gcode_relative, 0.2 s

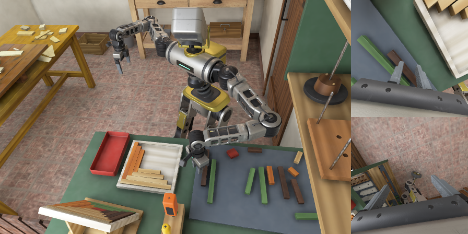R 199 -453 175, 0 0 -100, -87 -50 0, 110. L 390 329 69, 0 0 -100, -24 -97 0, 32. Base. Camera 828 750 1049, -44 -53 -72, -71 70 -8

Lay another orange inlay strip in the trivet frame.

T2 G91 G1 X-30.3 Y32.3 Z0.6 A-0.1 B0.1 C7.2 S31.8
